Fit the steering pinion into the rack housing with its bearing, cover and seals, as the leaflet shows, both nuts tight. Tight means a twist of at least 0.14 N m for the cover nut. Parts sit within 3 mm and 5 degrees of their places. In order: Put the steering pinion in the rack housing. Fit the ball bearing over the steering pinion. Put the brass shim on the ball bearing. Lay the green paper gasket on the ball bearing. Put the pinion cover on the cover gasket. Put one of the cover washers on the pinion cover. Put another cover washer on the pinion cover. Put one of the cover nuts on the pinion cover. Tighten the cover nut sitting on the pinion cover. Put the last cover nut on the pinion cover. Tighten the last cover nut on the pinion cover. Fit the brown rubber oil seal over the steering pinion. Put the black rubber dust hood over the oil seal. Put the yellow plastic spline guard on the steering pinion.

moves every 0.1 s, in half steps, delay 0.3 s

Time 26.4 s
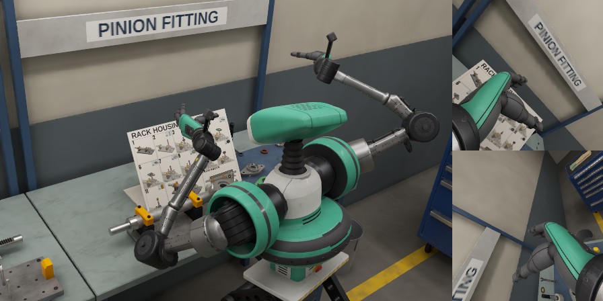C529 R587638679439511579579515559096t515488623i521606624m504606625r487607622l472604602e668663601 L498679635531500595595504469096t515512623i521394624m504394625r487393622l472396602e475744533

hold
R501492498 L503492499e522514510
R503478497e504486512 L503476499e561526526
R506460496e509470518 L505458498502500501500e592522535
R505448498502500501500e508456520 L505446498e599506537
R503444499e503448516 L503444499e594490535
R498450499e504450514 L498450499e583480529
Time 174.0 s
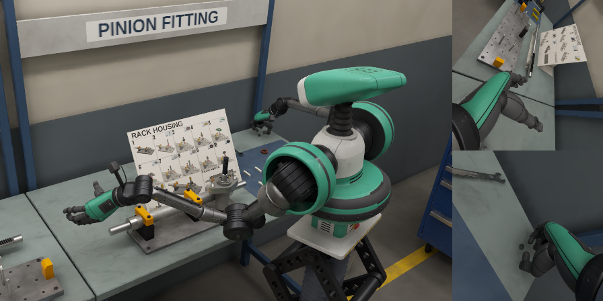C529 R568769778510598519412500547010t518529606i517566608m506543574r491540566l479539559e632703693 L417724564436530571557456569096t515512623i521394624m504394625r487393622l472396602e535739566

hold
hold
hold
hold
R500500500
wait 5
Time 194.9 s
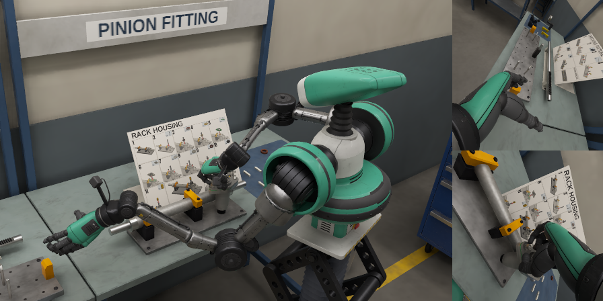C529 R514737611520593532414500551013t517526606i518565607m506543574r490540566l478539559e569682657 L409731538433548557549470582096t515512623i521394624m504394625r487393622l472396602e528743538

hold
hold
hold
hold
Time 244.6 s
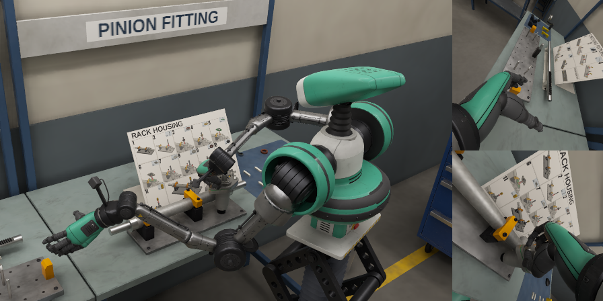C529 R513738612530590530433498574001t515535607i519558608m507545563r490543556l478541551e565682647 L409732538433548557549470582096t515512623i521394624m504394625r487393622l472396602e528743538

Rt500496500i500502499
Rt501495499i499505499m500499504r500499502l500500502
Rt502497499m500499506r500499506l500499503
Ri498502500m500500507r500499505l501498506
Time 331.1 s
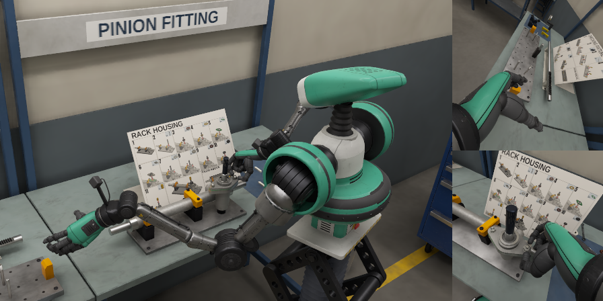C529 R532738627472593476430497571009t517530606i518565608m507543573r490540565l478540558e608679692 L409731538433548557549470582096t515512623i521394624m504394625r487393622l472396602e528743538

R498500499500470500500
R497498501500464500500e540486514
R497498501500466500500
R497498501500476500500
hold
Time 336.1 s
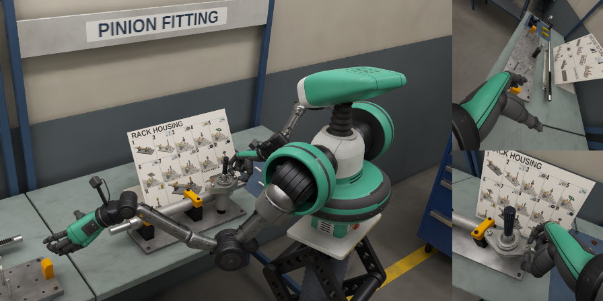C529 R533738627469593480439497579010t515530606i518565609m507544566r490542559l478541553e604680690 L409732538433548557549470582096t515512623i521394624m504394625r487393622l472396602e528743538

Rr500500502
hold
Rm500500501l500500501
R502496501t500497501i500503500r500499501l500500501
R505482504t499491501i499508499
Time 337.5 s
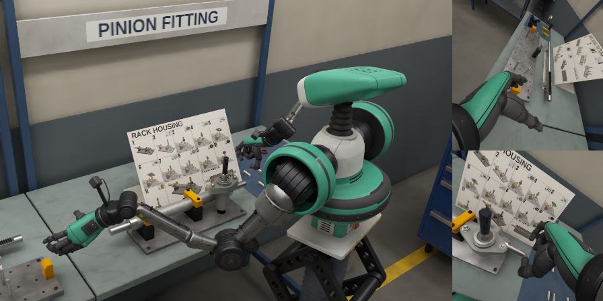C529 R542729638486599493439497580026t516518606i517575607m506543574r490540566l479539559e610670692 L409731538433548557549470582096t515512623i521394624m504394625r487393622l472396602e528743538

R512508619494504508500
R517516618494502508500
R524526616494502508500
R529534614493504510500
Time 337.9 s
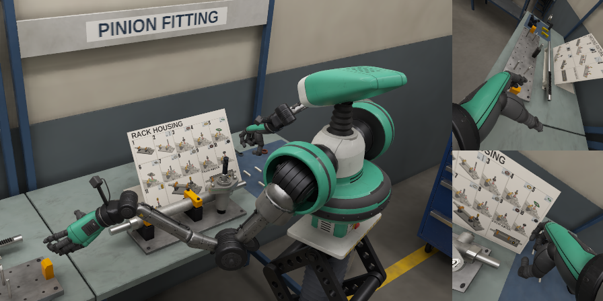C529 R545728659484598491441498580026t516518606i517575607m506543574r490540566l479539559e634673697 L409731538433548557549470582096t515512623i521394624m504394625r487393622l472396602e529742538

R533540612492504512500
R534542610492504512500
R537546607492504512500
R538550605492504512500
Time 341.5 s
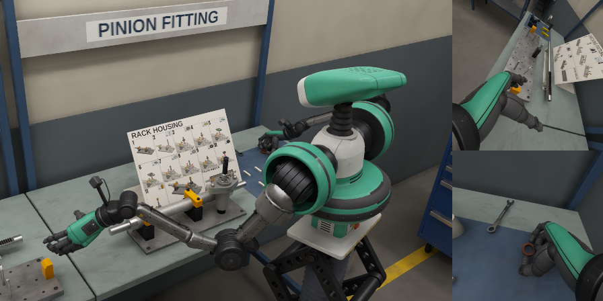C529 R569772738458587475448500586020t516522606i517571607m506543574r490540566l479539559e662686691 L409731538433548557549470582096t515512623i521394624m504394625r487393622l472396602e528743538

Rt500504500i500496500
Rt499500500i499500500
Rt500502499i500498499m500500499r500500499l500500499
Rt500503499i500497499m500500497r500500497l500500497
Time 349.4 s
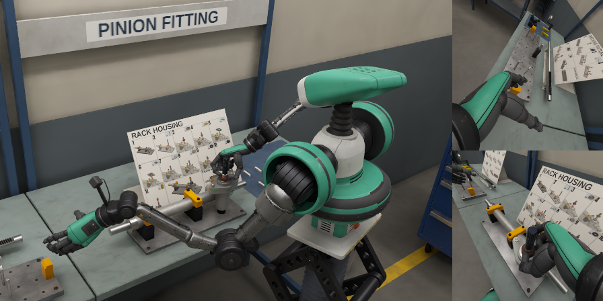C529 R522734619482587454407499536014t517526607i518566608m506544566r490542559l478541553e612679693 L409731538433548557549470582096t515512623i521394624m504394625r487393622l472396602e528743538

Rt501508497i502489495
Rt500510496i502488494
R500506500t501517492i504481490m500500501
Rt502526486i505474483
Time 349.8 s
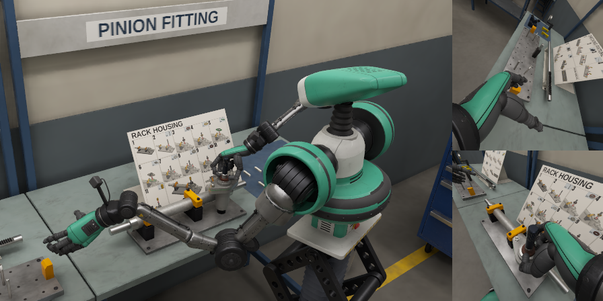C529 R522734618481587454407499536015t517526607i517567608m506545563r490543557l478542551e612679693 L409731538433548557549470582096t515512623i521394624m504394625r487393622l472396602e528742538

R501510498t502527485i504473482
R499516497t503528485m500500499
R499522497t503528485
R500526500
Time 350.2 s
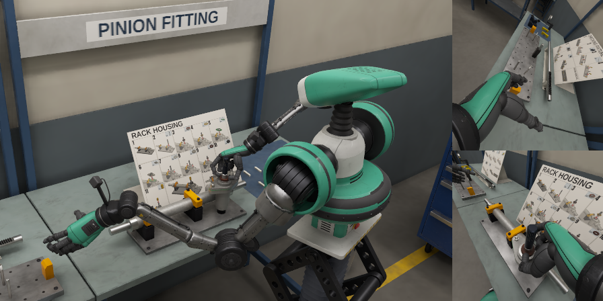C529 R522734619481587454407499536014t518526607i522566608m506545564r490543556l478542551e613679693 L409731538433548557549470582096t515512623i521394624m504394625r487393622l472396602e528743538

R501526498
R499526497
hold
hold
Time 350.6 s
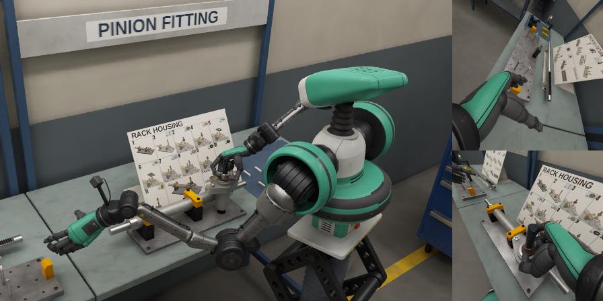C529 R522735619481586453406498535015t518527606i519567608m506545563r490543556l478542551e613680693 L410731538433548557549470582096t515512623i521394624m504394625r487393622l472396602e529742538

R498512499
R498500499
R499494497
R499490497e496490498
Re496490498
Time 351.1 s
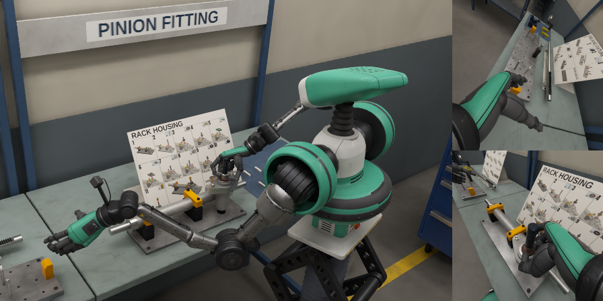C529 R522735619481587454406498535015t518527606i519568608m506545563r490543556l478542551e613680693 L410731538433548557549470582096t515512623i521394624m504394625r487393622l472396602e529743538

hold
hold
hold
R499496497t502522489i503477487
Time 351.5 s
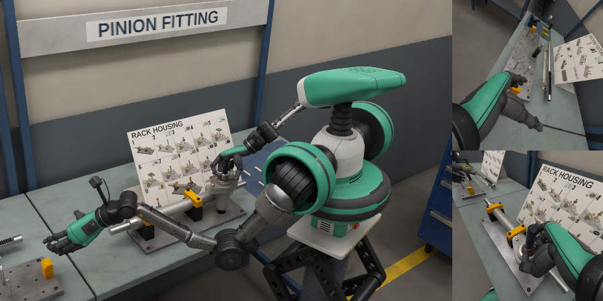C529 R522734619482587453407500536015t517527607i519567609m506545563r490543556l478542551e612679693 L409732538433548557549470582096t515512623i521394624m504394625r487393622l472396602e528743538

R499498497t501508497i501491497
Rt500499500i500501500
R499500497i500502500
Rt500498500i500503500
R500500500t500497500i500503500
Rt499495500i499505500m500499502r500499501l500499501
Rt500497499i499504499m500499505r500500503l500500503
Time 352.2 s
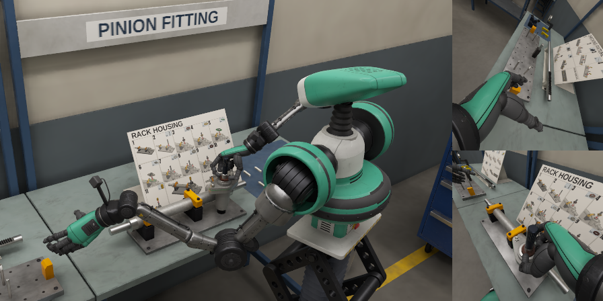C529 R522734618482587453407499536016t517526608i519567609m506545563r490543556l478542551e612679693 L409731538433548557549470582096t515512623i521394624m504394625r487393622l472396602e528743538

Ri499502499m500500506r500499504l500499504
Rt500500499i499500499m500500506r500499503l501498506
Rm500500506r500497504
Rm500499505r500498504l501500502
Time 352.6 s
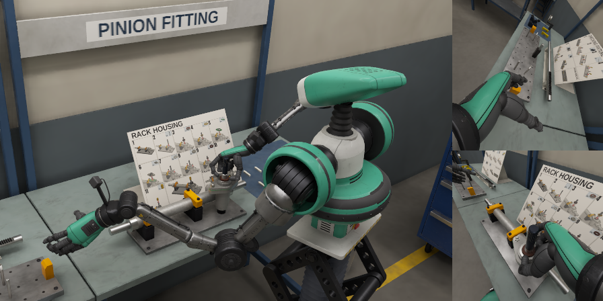C529 R522734618482587454407499535022t517521607i518572609m506544565r490542557l478541552e612679693 L409731538433548557549470582096t515512623i521394624m504394625r487393622l472396602e528743538

Rr500498503l500500502
R506494511r500500502
R514482533m500500501r500500502
R519472555
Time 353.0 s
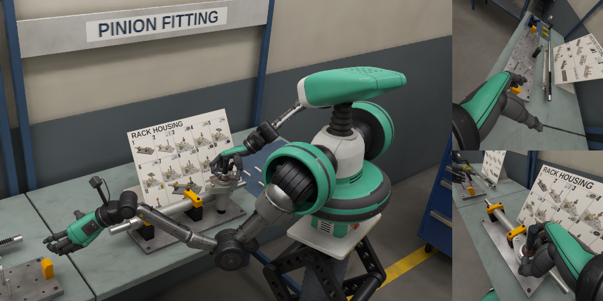C529 R522734618482587454407499535022t517521606i517573608m506544572r490540563l478540558e612679693 L409732538433548557549470582096t515512623i521394624m504394625r487393622l472396602e528743538

R525470566
R521478556r500501501e558480509
R511488529
R501496507
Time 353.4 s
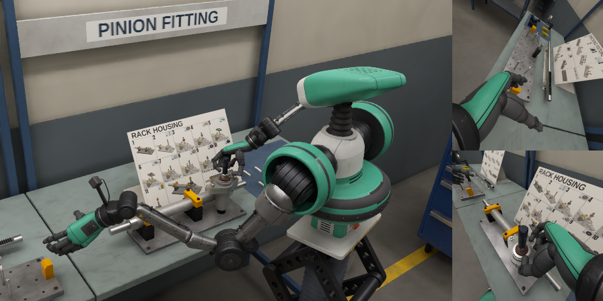C529 R524732622482587454407499536022t517521606i517573608m506544574r490540565l478540559e619677695 L409732538433548557549470582096t515512623i521394624m504394625r487393622l472396602e528743538

hold
hold
hold
Rt501498504i499503505
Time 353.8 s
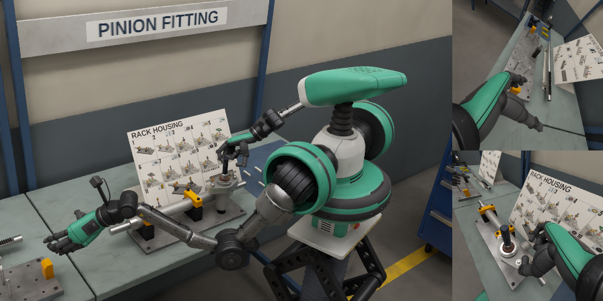C529 R527728631481587453406499535022t517521606i517573608m506544574r490540566l478540559e627674696 L409731538433548557549470582096t515512623i521394624m504394625r487393622l472396602e528743538

Rt501490513i498513514
Rt501478517i498525516
Rt500471512i499528509
Rt500476504
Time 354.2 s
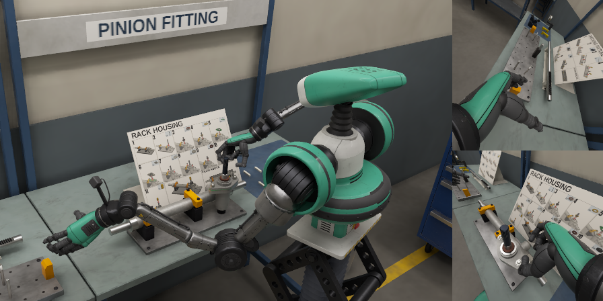C529 R527729631482587454407499536022t517521607i517573609m506544574r490540566l478540559e626674696 L409731538433548557549470582096t515512623i521394624m504394625r487393622l472396602e528743538

Rt498487500i501508499
Rt498495499
Rt498499500
hold
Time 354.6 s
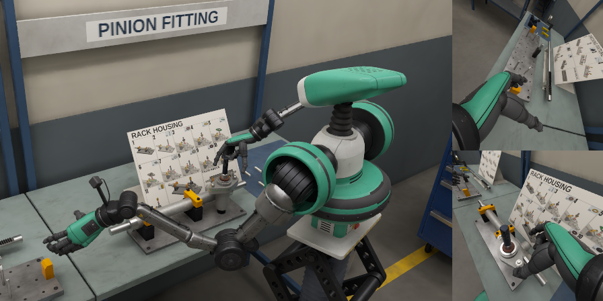C529 R527729631482587454407499536066t518493624i515604624m506544574r490540566l478540559e626674696 L409732538433548557549470582096t515512623i521394624m504394625r487393622l472396602e528743538

hold
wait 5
R514506533500496500500t500506501i500489502
R528514565498492499500t500511501i500483502
R540518595497490501500t500513501i500484501
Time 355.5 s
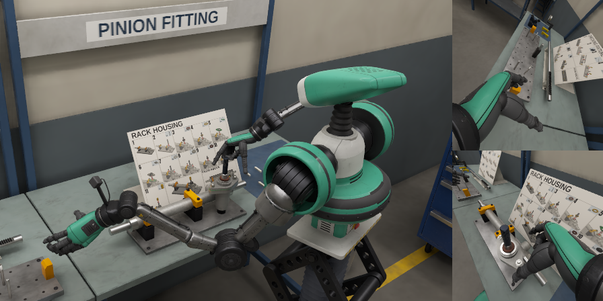C529 R527729631482587454407499536072t515488623i515606624m506544574r490540566l478540559e626674696 L409732538433548557549470582096t515512623i521394624m504394625r487393622l472396602e528743538

R547520605497488501500t500511501i500488500
R549522610497488501500i500496500
R550522608496488500500t500504498i500497500
R553522605496486500500t500498499i500498500
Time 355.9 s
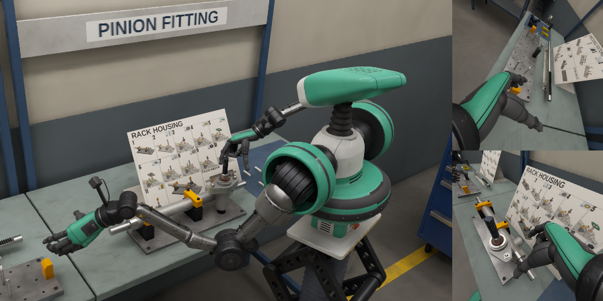C529 R531730639484586452405500532059t515494624i515592626m506544574r490540566l478540559e638676697 L409732538433548557549470582096t515512623i521394624m504394625r487393622l472396602e528743538

R557522603498486499500t500510500i501485499m500500499r500500499l501500499
R562524601498484499500t500502500i500499500m500500501r500499500l501499500
R565524598497484501500t500505500m500500501r500499500
R570526593497484501500i499508500m500500501r500500501
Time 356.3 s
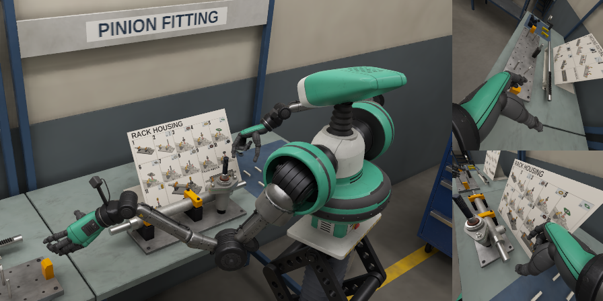C529 R543735664487585449403500524045t515504624i515585625m506544574r490540566l478540559e655679694 L409732538433548557549470582096t515512623i521394624m504394625r487393622l472396602e528743538

R576524589497486501500
R581524583498488499500r500501500
R587524579498488499500
R594526569498486499500
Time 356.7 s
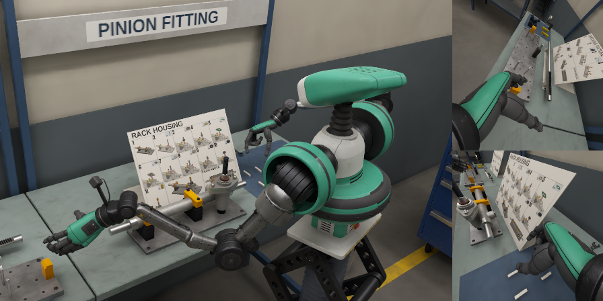C529 R554740681492584446401500515039t515509625i516582625m506544575r490540566l479539559e664682691 L409731538433548557549470582096t515512623i521394624m504394625r487393622l472396602e528743538

R600526561496486500500
R603526553496486500500
R604526552496486498500
R605528550498486499500
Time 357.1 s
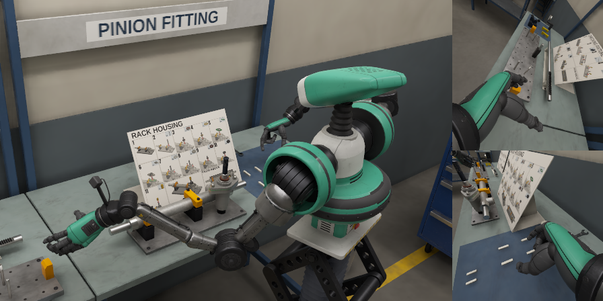C529 R574745699497583444400500505040t515509624i515584625m506544575r490540566l479539559e670683688 L409731538433548557549470582096t515512623i521394624m504394625r487393622l472396602e528743538

R600530545498486499500
R577540535498490499500
R546546521498494499500
R520534509
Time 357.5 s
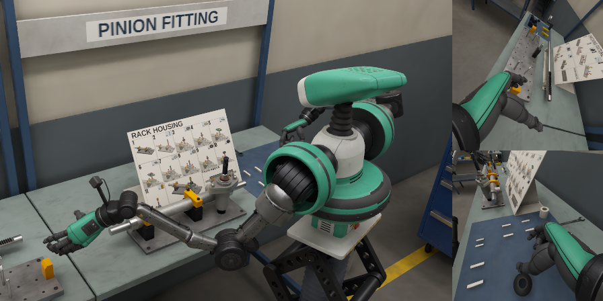C529 R596751709502582442400500496040t515509624i515584625m506544575r490540566l479539559e673683686 L409731538433548557549470582096t515512623i521394624m504394625r487393622l472396602e528743538

R505514502
hold
hold
hold
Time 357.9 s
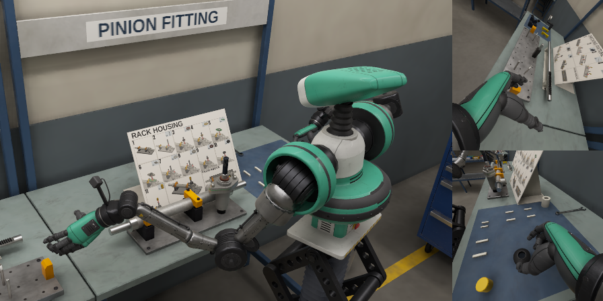C529 R607758714504581441400499492040t515509624i515584625m506544575r490540566l479539559e672684687 L409731538433548557549470582096t515512623i521394624m504394625r487393622l472396602e528743538

hold
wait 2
R501516494
R503532488
R502546486
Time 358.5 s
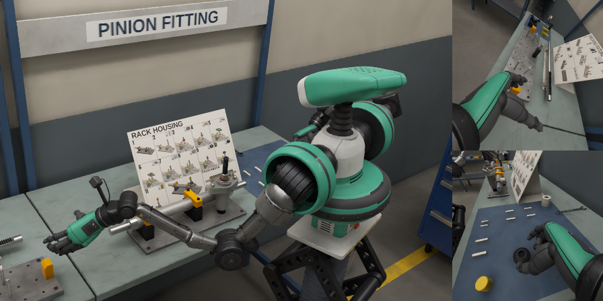C529 R607759714505581441400500491040t515509624i515584625m506544575r490540566l479539559e672684687 L409731538433548557549470582096t515512623i521394624m504394625r487393622l472396602e528743538

R500546489
R501538492
R502524496
R501512498
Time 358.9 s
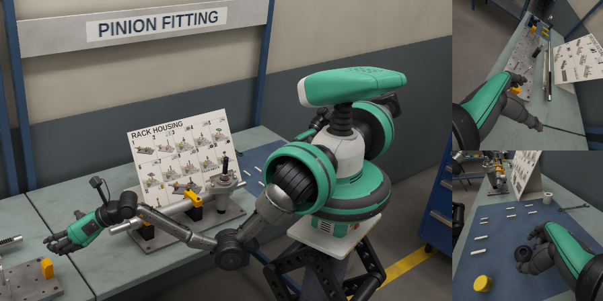C529 R608764712505581441400500491040t515509624i515584625m506544575r490540566l479539559e671685687 L409731538433548557549470582096t515512623i521394624m504394625r487393622l472396602e528743538

R500506500t499500500
hold
Rt498501500
Rt497501500
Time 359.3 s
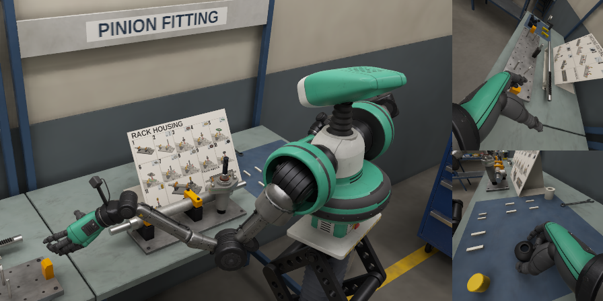C529 R608769711505581441400500491040t517509624i515584625m506544575r490540566l479539559e669687688 L409731538433548557549470582096t515512623i521394624m504394625r487393622l472396602e528743538

Rt498505500i500495500
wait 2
Ri500495500
Rt498504500i500495500
hold
Ri499495500
Rt497504500
Rt497505500i499495500
Rt498505500
Ri500495500
Rt498500500i500495500
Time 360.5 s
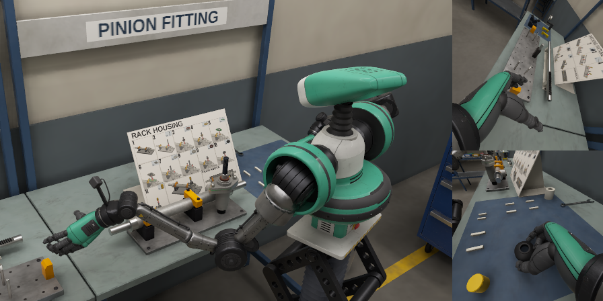C529 R608769711505581442400500491034t517512625i516578625m506544575r490540566l479539559e669687688 L409732538433548557549470582096t515512623i521394624m504394625r487393622l472396602e528743538

Rt498502500i500498500m500500499
Rt498507499i500494499m500500498r500500498l500501499
Rt498510499i500491499m500500497r500500497l501500497
Rm500500497
Rt498509499i500490499m500500497r500500497l501500497
Rt498509499m500500497r500500497
Ri501490498m500500497l500500498
Rt499509499m500500497r500500497l500500498
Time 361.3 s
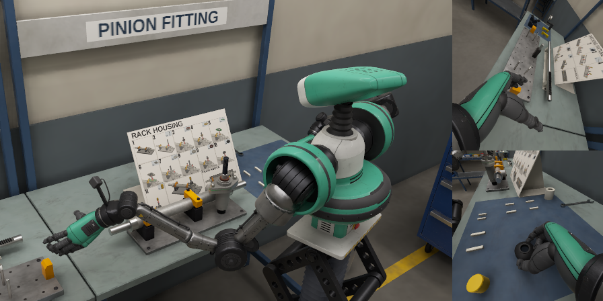C529 R608769711505581441400499491029t517515625i515575626m506544572r490540564l479539557e669687688 L409732538433548557549470582096t515512623i521394624m504394625r487393622l472396602e528743538

hold
R503504499i500492499m500500497r500500497l500501498
R501500498
R501494498t498508499m500500497r500501498l500501498
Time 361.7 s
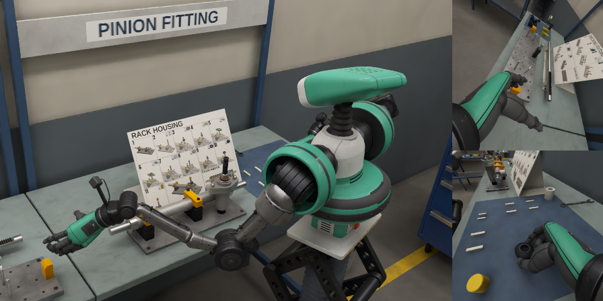C529 R608769711505581442400499491024t517518624i516571625m506544568r490540561l479539554e669687688 L409732538433548557549470582096t515512623i521394624m504394625r487393622l472396602e528743538

R501488498t499509499i501492499m500500497
R500478500t500508499i501493499m500501498l500501499
R499460497t501505499i501496499m500501500r499502500l500501500
R499442488t501504499i500496499m500500502r499501501l500500502
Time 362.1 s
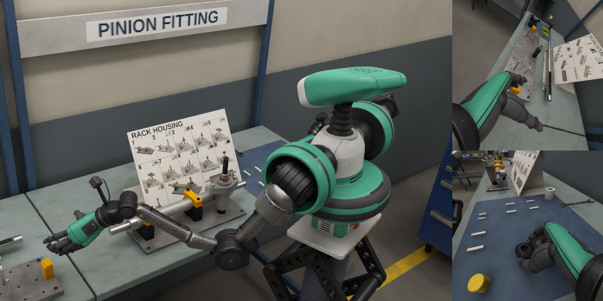C529 R608769711505581442400500491023t516519624i515570625m506544565r491540558l479540552e669687688 L409732538433548557549470582096t515512623i521394624m504394625r487393622l472396602e528743538

R494432460500504500500m500500503r499501502
R488430431498510499500m500499503r500500502l501499502
R484430409498514499500
R481434401498514499500t501506499i501494499m500500501
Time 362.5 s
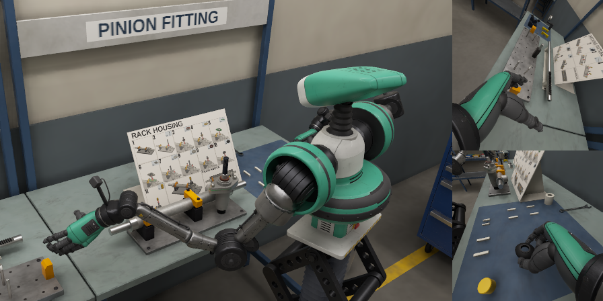C529 R607760710505581442400500491023t516520624i515570625m506544565r490542558l478541552e673684686 L409731538433548557549470582096t515512623i521394624m504394625r487393622l472396602e528743538

R478436398497514501500t501507499e560480441
R473438400497514501500t501508499i501493499m500501499r500500499l500501499
R464438405497514501500i501492498m500501498r500501498
R454440409497514501500t500508499i501491498m500500497l500501498
